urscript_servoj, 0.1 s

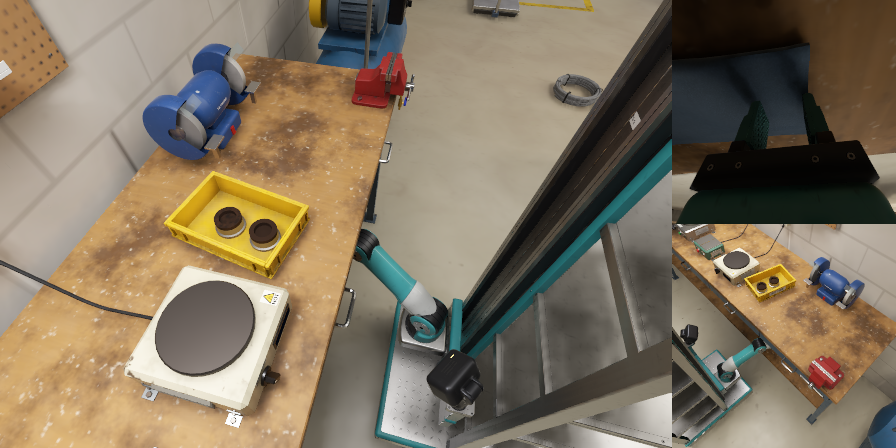R joints 20 50 67 0 63 -18, 777 -305 330, -1 0 -100, -5 -100 0, 44. Torso joints 30. Camera 416 463 1644, 16 -58 -80, -97 -25 -1
servoj([0.3566, 0.8758, 1.1657, 0.0055, 1.1059, -0.3111])
rq_move(136)
set_torso([0.030])

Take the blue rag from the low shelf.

servoj([0.3553, 0.8932, 1.1812, 0.0051, 1.0721, -0.3097])
